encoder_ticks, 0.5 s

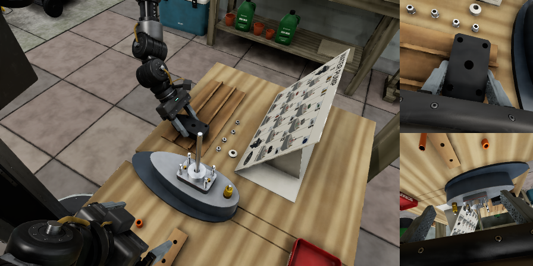R joints 87 27 -97 119 -48 -16 102, 469 -8 992, 17 56 -81, -96 29 0, 110. L joints 63 73 -123 125 14 -43 -99, 421 378 840, 65 -12 -75, -18 -98 0, 58. Torso joints 789. Base. Camera 602 -128 1468, -18 61 -77, 94 34 5
3038,2351,940,3399,1500,1862,3205,110,2762,2879,652,3467,2209,1561,916,58,789,0,0,2048

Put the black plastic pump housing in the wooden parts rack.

3041,2351,942,3401,1499,1864,3208,110,2745,2879,670,3464,2209,1561,912,48,787,0,0,2048
